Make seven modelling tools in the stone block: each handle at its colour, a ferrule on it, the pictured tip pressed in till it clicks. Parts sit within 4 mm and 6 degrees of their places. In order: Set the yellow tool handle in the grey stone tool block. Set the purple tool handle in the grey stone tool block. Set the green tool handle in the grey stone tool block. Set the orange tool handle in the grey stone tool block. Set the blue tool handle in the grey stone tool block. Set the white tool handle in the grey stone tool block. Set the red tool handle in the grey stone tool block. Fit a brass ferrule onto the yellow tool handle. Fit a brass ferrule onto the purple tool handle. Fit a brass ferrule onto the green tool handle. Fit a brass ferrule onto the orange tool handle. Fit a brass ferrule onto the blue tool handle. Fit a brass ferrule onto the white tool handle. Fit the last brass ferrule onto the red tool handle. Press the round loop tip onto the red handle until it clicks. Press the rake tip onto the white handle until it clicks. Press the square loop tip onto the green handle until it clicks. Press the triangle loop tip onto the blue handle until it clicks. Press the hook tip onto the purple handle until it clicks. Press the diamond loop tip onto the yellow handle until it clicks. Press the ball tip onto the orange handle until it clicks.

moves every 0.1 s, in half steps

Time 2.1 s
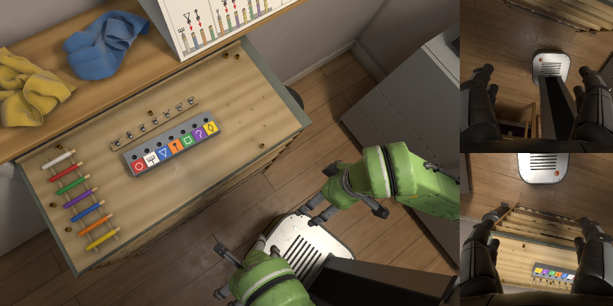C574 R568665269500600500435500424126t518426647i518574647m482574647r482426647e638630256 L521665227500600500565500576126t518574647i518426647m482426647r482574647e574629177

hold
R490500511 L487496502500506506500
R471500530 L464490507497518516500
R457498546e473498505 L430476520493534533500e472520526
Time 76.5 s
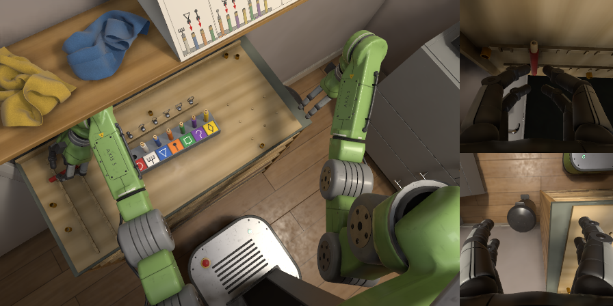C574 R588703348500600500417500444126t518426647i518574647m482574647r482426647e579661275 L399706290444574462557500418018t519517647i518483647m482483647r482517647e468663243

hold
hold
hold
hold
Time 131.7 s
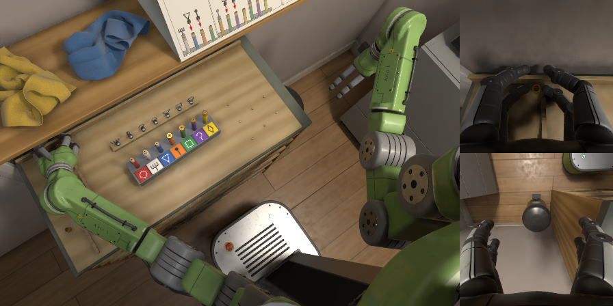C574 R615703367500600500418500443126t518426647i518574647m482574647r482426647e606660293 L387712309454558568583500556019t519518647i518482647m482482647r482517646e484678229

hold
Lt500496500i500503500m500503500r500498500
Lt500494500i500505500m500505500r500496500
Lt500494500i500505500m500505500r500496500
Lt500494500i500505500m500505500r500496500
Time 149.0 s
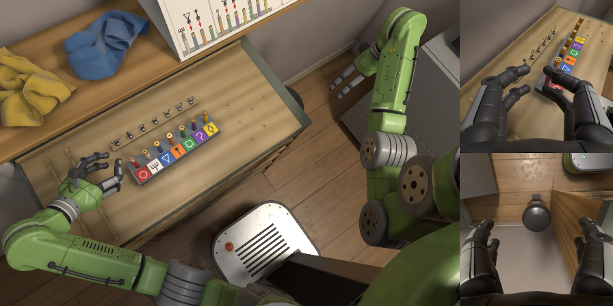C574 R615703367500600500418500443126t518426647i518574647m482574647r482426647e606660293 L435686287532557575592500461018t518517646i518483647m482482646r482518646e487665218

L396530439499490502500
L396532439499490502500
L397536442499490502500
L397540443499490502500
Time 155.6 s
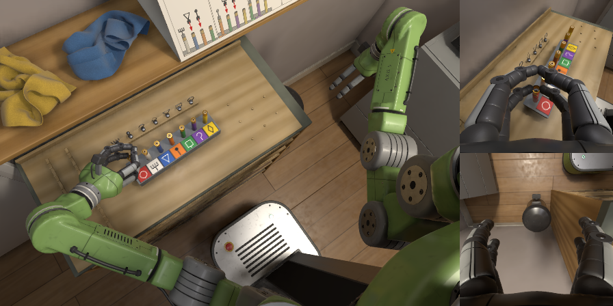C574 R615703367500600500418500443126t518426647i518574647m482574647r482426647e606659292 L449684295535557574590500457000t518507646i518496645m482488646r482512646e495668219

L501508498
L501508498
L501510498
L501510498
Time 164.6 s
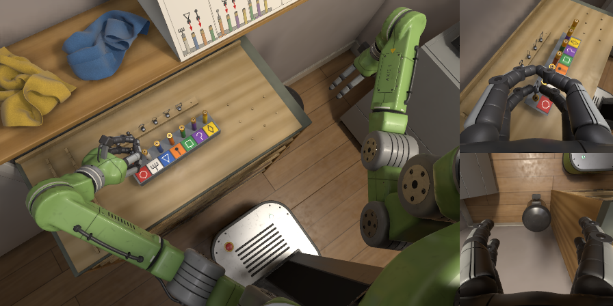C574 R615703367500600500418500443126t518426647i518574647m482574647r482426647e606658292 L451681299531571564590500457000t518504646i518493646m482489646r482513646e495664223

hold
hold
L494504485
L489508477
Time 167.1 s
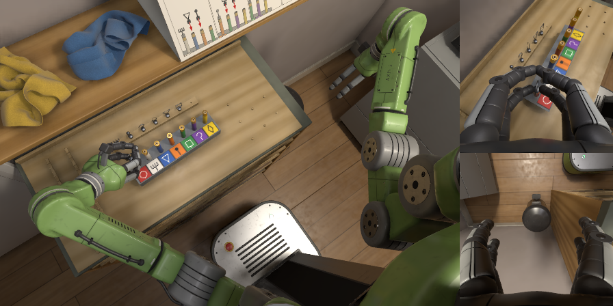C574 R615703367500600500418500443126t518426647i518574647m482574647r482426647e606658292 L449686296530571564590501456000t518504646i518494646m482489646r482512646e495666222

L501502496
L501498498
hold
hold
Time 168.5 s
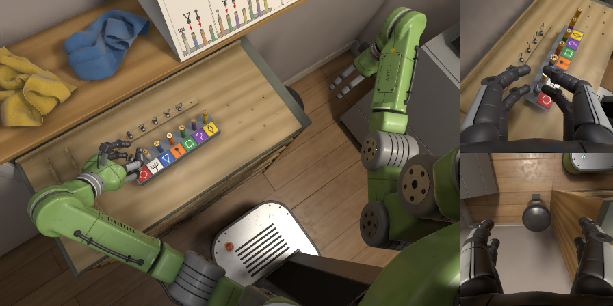C574 R615703367500600500418500443126t518426647i518574647m482574647r482426647e606658292 L449686296531571564590500456017t518517647i518483647m482483647r482517647e495665222

L498484489m500501500
L489474482503498499500
L476474473505492498500
L462482470508488494500
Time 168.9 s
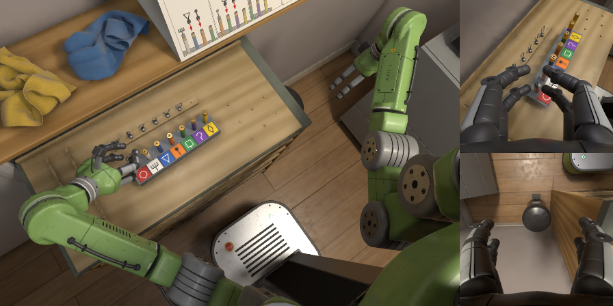C574 R615703367500600500418500443126t518426647i518574647m482574647r482426647e606658292 L447682293530569566591500459018t518517647i518483647m482483647r482517647e494663221

L443502489513482492500
L432526515518476491500
L440558534519472494500
L457578545520470498500
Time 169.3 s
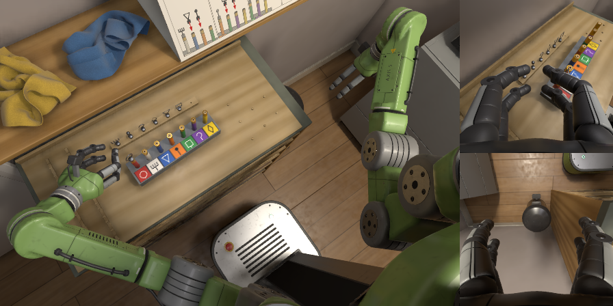C574 R615703366500600500418500443126t518426647i518574647m482574647r482426647e606658292 L434687295523560577596498473018t518517647i518483647m482483647r482517647e490668220

L479582548519472500500
L497576546515478501500
L504558537510484501500
L505538527506490502500
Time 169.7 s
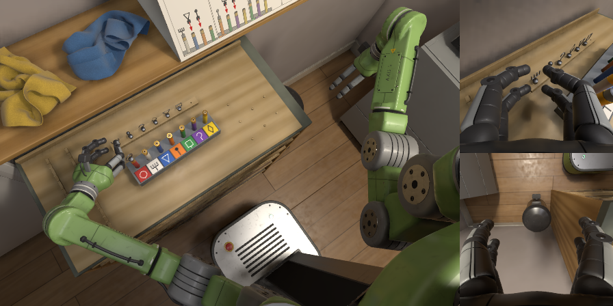C574 R615703366500600500418500443126t518426647i518574647m482574647r482426647e606658292 L431702305511551585599499488018t518517647i518483647m482483647r482517647e494677220

L504520514
hold
L502500501
hold
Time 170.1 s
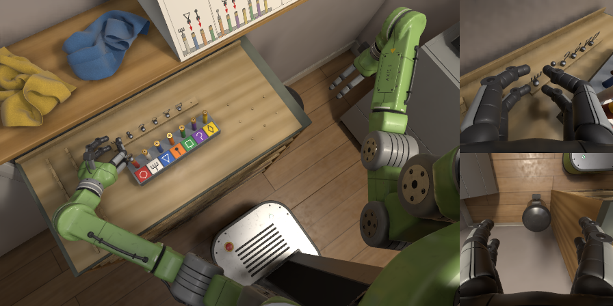C574 R615703367500600500418500443126t518426647i518574647m482574647r482426647e606658292 L431705307509550586599500490018t518517647i518483647m482483647r482517647e495678220

hold
hold
L501506509
L502514518
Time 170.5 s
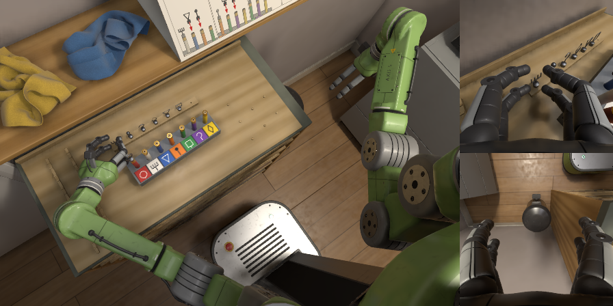C574 R615703366500600500418500443126t518426647i518574647m482574647r482426647e606658292 L431706308509550586599500490018t518517647i518483647m482483647r482517647e495678221

L503518522
L503514522
L502508513
L501502503
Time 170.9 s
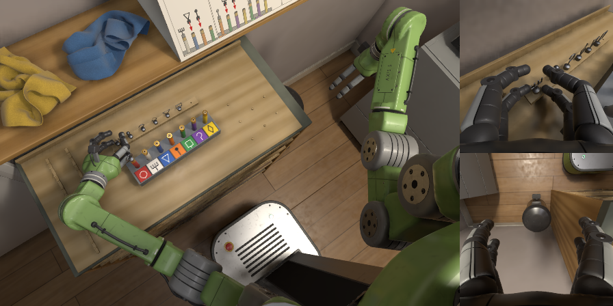C574 R615703367500600500418500443126t518426647i518574647m482574647r482426647e606658292 L431709312509550586599500490018t518517647i518483647m482483647r482517647e494679222

hold
hold
Lt500497500i500503500m500503500r500497500
Lt500495500i500505500m500505500r500495500
Lt500495500m500505500r500495500
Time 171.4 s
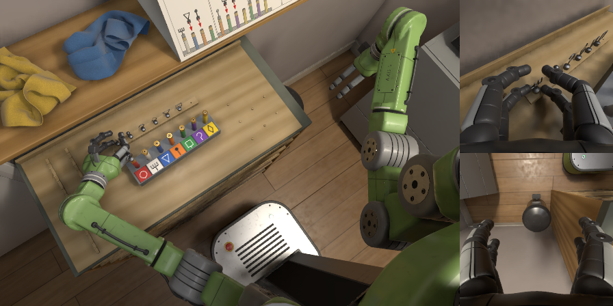C574 R615703367500600500418500443126t518426647i518574647m482574647r482426647e606658292 L432709312509550586599500490013t518514647i518485647m482486647r482515647e494679222

Lt500495500i500505500m500505500r500494500
Lt500495500i500505500m500501500r500499500
Lt500495500i500505500
Lt500495500i500505500r500500499
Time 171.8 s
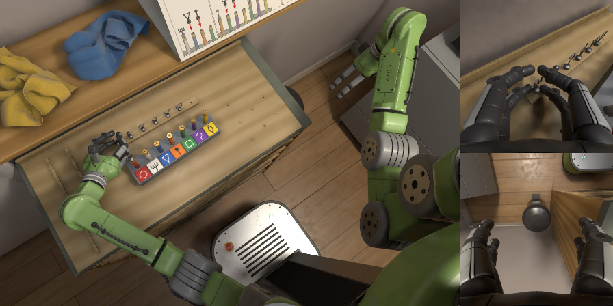C574 R615703367500600500418500443126t518426647i518574647m482574647r482426647e606658292 L432708312509550586599500490001t518508647i518491647m482487648r482514648e494679222

Lt500496500i500505500
Lt500498498i500504498m500507497r500493497
Lt500495496i500509495m500512495r500488495
Lt500492495i500512493m500516494r500484494
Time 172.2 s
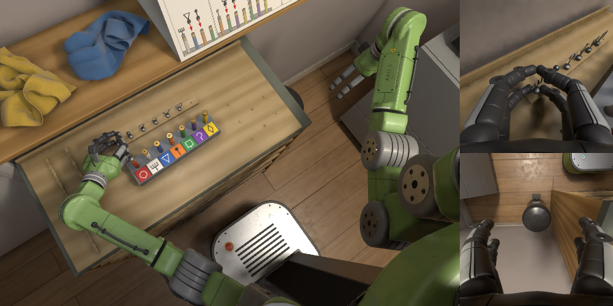C574 R615703367500600500418500443126t518426647i518574647m482574647r482426647e606658292 L432709312509550586599500490000t518506646i518494646m482488647r482513647e494679222

Lm500515494
hold
L501496498r500485494
L501486498
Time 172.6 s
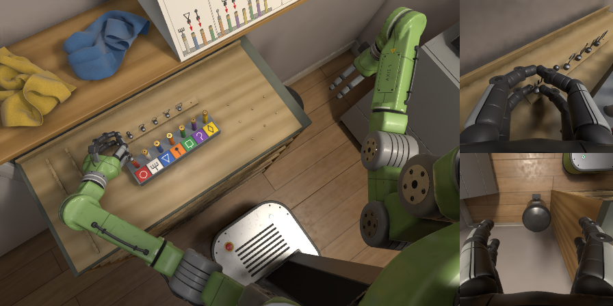C574 R615703367500600500418500443126t518426647i518574647m482574647r482426647e606658292 L432708312509550586599500490000t518506646i518494645m482488647r482512647e494679222

L503472499
L504456501500502500500
L509438505500506500500
L518410508499514497500
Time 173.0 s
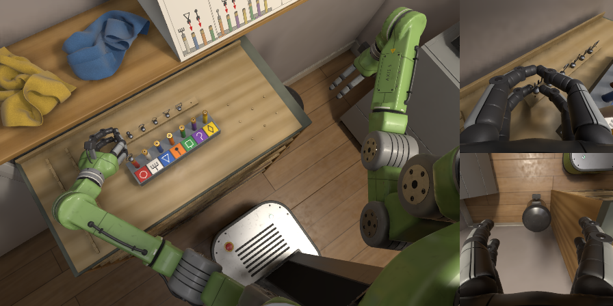C574 R615703367500600500418500443126t518426647i518574647m482574647r482426647e606658292 L432700313510550586599500488000t518506646i518494645m482488647r482512647e494676223

L531392508497522497500
L551394492498526499500
L569412471500530500500
L583444448503530499500e524488481
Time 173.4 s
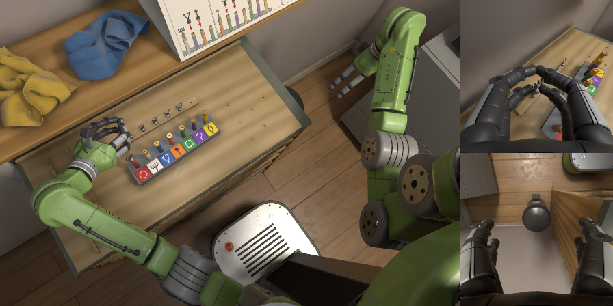C574 R615703367500600500418500443126t518426647i518574647m482574647r482426647e606658292 L443679311525552582596499472000t518505646i518494645m482488647r482512647e492668224

L585472436503528499500e535500472
L565500446503522499500e533506478
L539516467502514501500e520506486
L517518487e508506494
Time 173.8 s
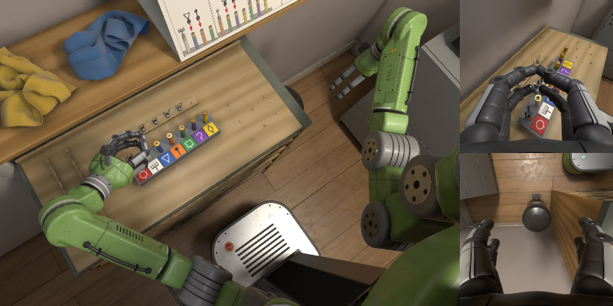C574 R615703366500600500418500443126t518426647i518574647m482574647r482426647e606658292 L456677301536550579591501458000t518505646i518494645m482488647r482512647e500669219

L506508496501504498500e500502500
hold
hold
hold
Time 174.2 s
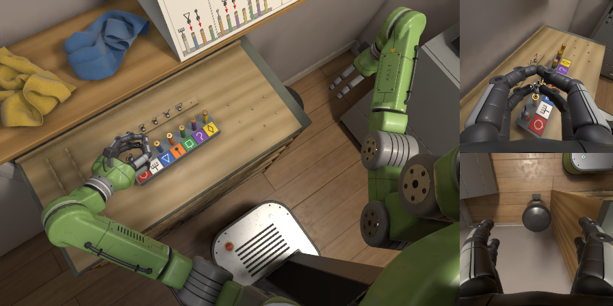C574 R615703367500600500418500443126t518426647i518574647m482574647r482426647e606658292 L457678300537550578590500457000t518505646i518494645m482488647r482512647e500670219

hold
hold
L501514498
L499526497
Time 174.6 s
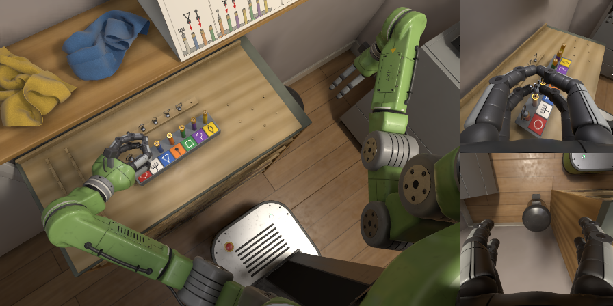C574 R615703367500600500418500443126t518426647i518574647m482574647r482426647e606658292 L457679300537550578590500457000t518505646i518494645m482488647r482512647e500670219

L499520497
L501506498
hold
hold
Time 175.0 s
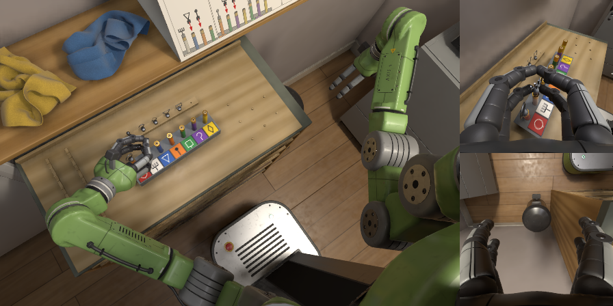C574 R615703367500600500418500443126t518426647i518574647m482574647r482426647e606658292 L457682300538550578590500457000t518505646i518494645m482488647r482512647e500671219

L501500498
L501502498
L499504497
L501506498
L501506498
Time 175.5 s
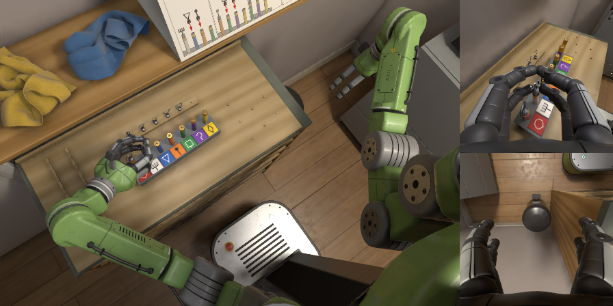C574 R615703367500600500418500443126t518426647i518574647m482574647r482426647e606658292 L457683300538550578590500457000t518505646i518494645m482488647r482512647e500671219

L501506498
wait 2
L501502498
hold
Lt500491496i500513494m500517493r500483493
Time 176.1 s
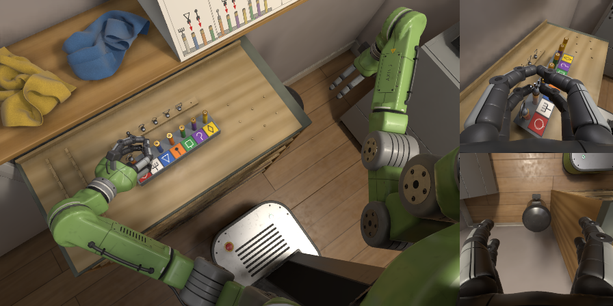C574 R615703367500600500418500443126t518426647i518574647m482574647r482426647e606658292 L457684300538550578590500457000t518505646i518494645m482488647r482512647e500672218

L501508498t500487494i500517491m500521490r500478490
L501512498i500518490m500522489r500477489
L501514498
L501516498
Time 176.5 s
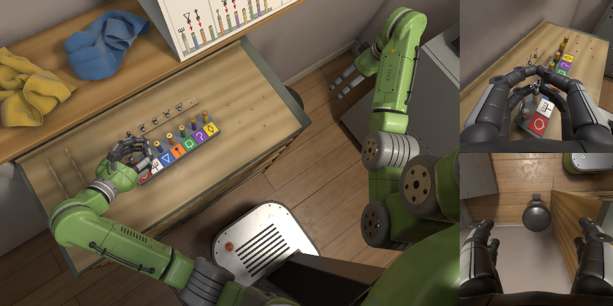C574 R615703366500600500418500443126t518426647i518574647m482574647r482426647e606658292 L457685300537550578590500457000t518505646i518494645m482489646r482512646e501672218

L501516498
hold
hold
hold
L501504498
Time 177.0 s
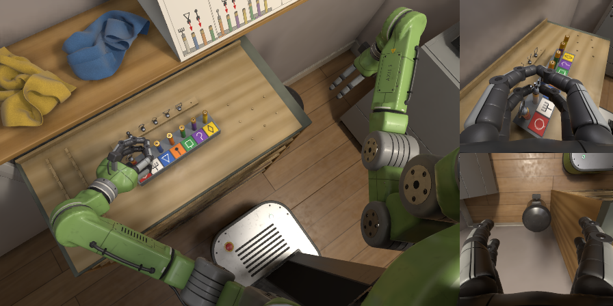C574 R615703367500600500418500443126t518426647i518574647m482574647r482426647e606658292 L457686300537550578590500457000t518505646i518494645m482489646r482512646e501672218

L501500498
L501498498
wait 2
Lr500478489
Lt500493496i500512494m500516493r500484493
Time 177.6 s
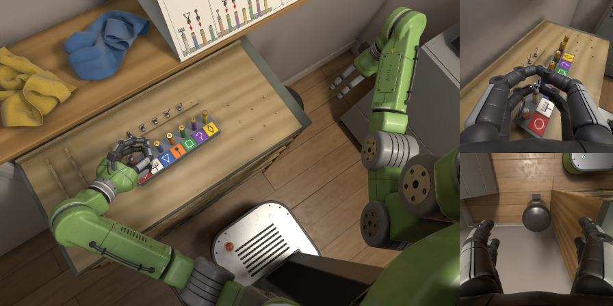C574 R615703367500600500418500443126t518426647i518574647m482574647r482426647e606658292 L457685300538550578590500457000t518505646i518494645m482489646r482512647e501672218

Lt500504500i500499499m500504498r500496498
Lt500511501i500490501m500496500r500504500
Lt500511501i500489501m500494500r500505500
hold
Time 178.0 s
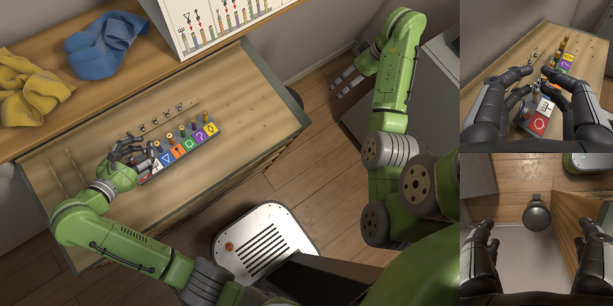C574 R615703367500600500418500443126t518426647i518574647m482574647r482426647e606658292 L457686300538550578590500457014t518515647i518486646m482485646r482516647e501672218

hold
Lm500499500
L501496498
L503486499
L508476507
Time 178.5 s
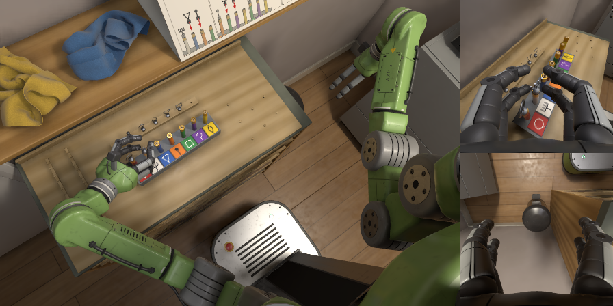C574 R615703367500600500418500443126t518426647i518574647m482574647r482426647e606658292 L457685300538550578590500457018t518517647i518483646m482483646r482517647e501672218

L523472527500504500500
L537476551498508499500
L543490578498510499500
L541504597497514501500
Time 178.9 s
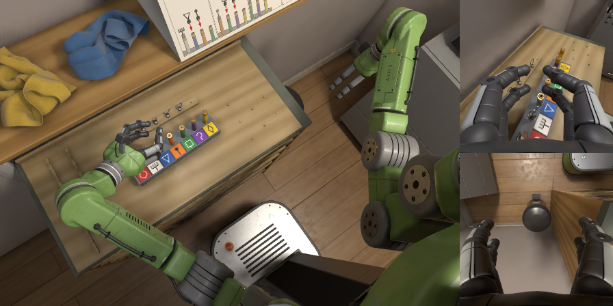C574 R615703366500600500418500443126t518426647i518574647m482574647r482426647e606658292 L464680311541551576588499453018t518517647i518483646m482483646r482517647e499670223

L533522602497516503500
L525538600494518506500
L518558591487524514500
L514568577481528519500
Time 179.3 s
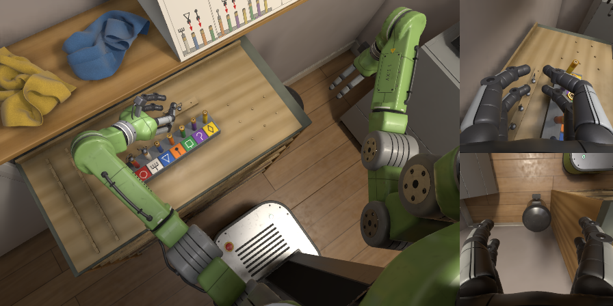C574 R615703367500600500418500443126t518426647i518574647m482574647r482426647e606658292 L470689332550557565580500440018t518517647i518483646m482483646r482517647e492668237

L515570554481524519500
L519564532483518518500
L519548513489510513500
L516528501494504506500
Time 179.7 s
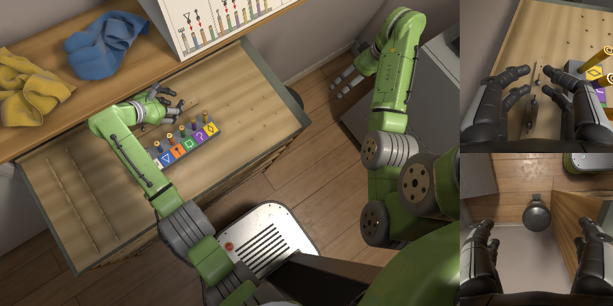C574 R615703367500600500418500443126t518426647i518574647m482574647r482426647e606658292 L473702340551570550570500429018t518517647i518483646m482483646r482517647e489665248

L510512497
L503504497
hold
hold
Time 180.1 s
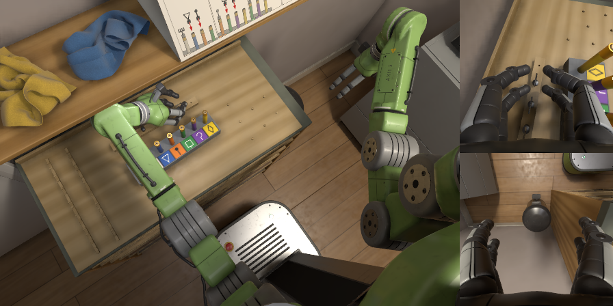C574 R615703367500600500418500443126t518426647i518574647m482574647r482426647e606658292 L475704340551571549570500428018t518517647i518483646m482483646r482517647e490666248

L505508504
L511518510
L513522511
L511518510
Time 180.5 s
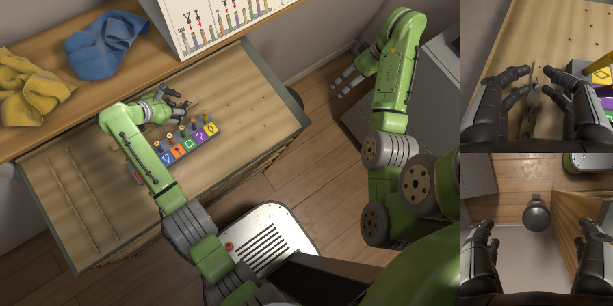C574 R615703367500600500418500443126t518426647i518574647m482574647r482426647e606658292 L476707342551571549570500428018t518517647i518483646m482483646r482517647e491667249

L509512505
hold
hold
hold
Lt500497500i500502500m500502500r500497500
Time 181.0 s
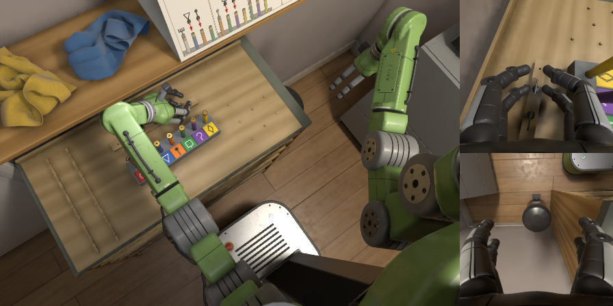C574 R615703367500600500418500443126t518426647i518574647m482574647r482426647e606658292 L477709343551571549570500428018t518517647i518483646m482483646r482517647e491667249

Lt500495500i500504500m500505500r500495500
Lt500495500i500504500r500495500
Lt500495500i500504500m500505500r500495500
Lt500495500i500504500m500505500r500499500
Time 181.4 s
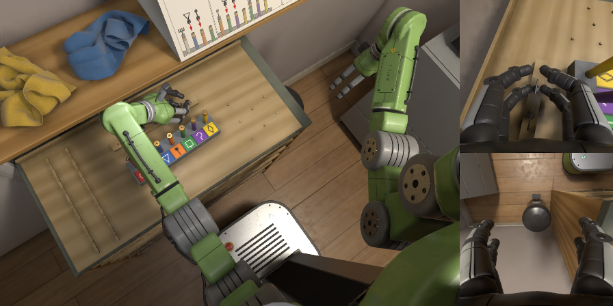C574 R615703367500600500418500443126t518426647i518574647m482574647r482426647e606658292 L477709343551571549570500428008t518511647i518487646m482487647r482514647e491667249

Lt500495500i500504500m500500499
Lt500495500i500505500m500500499
Lt500496500i500505500r500499499
Li500505500
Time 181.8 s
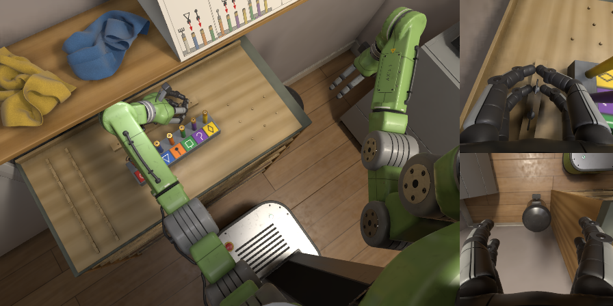C574 R615703367500600500418500443126t518426647i518574647m482574647r482426647e606658292 L477709343551571549570500428000t518506647i518491647m482486646r482514647e491667249

Lt500498499i500502499m500503499r500496498
Lt500495497i500507496m500508497r500491497
Lt500491495i500511494m500512495r500486494
Li500513494m500514495r500485494
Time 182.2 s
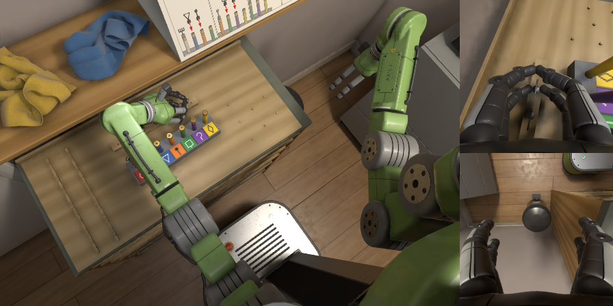C574 R615703367500600500418500443126t518426647i518574647m482574647r482426647e606658292 L477709343551571549570500428000t518504646i518493646m482486646r482513647e491667249

L501496498t500492496
L501486498r500485494
L501472498502500501500m500514494
L502456494505496498500
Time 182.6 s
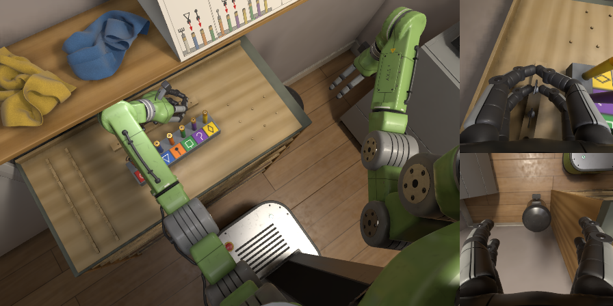C574 R615703367500600500418500443126t518426647i518574647m482574647r482426647e606658292 L477705343550570550570500429000t518504646i518493646m482487646r482511646e491667249

L504442489511492493500
L510422472518482489500
L516410448522476486500e539526424
L523416421508478494500e545520425
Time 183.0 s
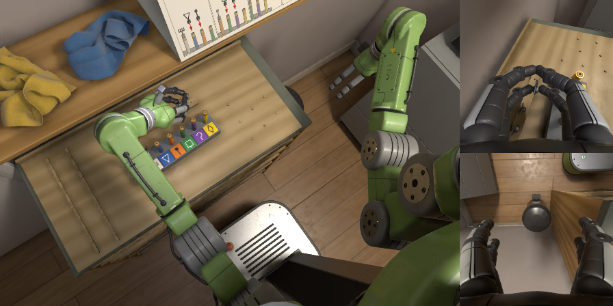C574 R615703367500600500418500443126t518426647i518574647m482574647r482426647e606658292 L480689336547560565580503440000t518504646i518493646m482488646r482511646e497669239

L529434409492488504500
L523458426482496509500
L516480455478502507500
L506492481484504503500
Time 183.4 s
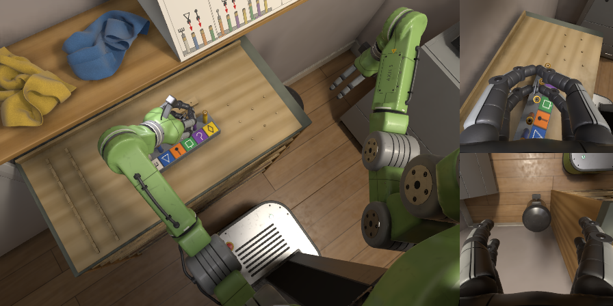C574 R615703366500600500418500443126t518426647i518574647m482574647r482426647e606658292 L484681322541570559582501442000t518504646i518493646m482488646r482511646e503668230

hold
hold
hold
hold
